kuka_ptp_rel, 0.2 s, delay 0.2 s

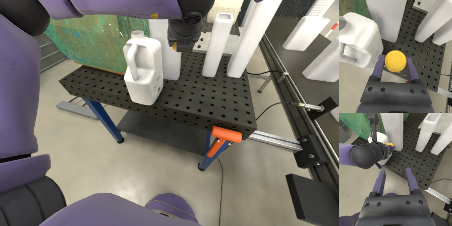R joints 137 50 -78 119 -84 66 -135, 350 -44 369, 69 53 -50, 61 -80 -1, 45. L joints 133 28 -109 100 -111 81 90, 484 105 253, 75 24 -61, 30 -95 0, 46. Torso joints 313. Camera 125 23 379, 60 20 -77, 31 -95 0

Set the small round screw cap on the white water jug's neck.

R: PTP_REL {A1 -4.20, A2 -5.52, A3 -3.64, A4 4.00, A5 -12.07, A6 -1.35, A7 10.79}
L: PTP_REL {A1 2.01, A2 0.78, A3 -1.03, A4 -4.24, A5 1.19, A6 6.26, A7 0.65}
L: GRIP(36.9)
